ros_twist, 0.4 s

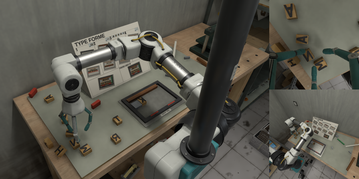R 441 117 79, -1 0 -100, -89 -46 1, 55, tips 0 -34 200, 29 17 200, -29 17 200. Base. Camera -118 355 854, 53 -52 -67, -66 -75 5

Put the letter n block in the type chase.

twist: {linear: {x: 0.000, y: 0.010, z: -0.001}, angular: {x: 0.00, y: 0.00, z: 0.00}}
gripper: {position: 0.056}
thumb: {thumb_x: 0.000, thumb_y: 0.000, thumb_z: 0.000}
index: {index_x: 0.000, index_y: 0.000, index_z: 0.000}
middle: {middle_x: 0.000, middle_y: 0.000, middle_z: 0.000}
cmd_vel: {linear: {x: 0.000, y: 0.000}, angular: {z: 0.000}}
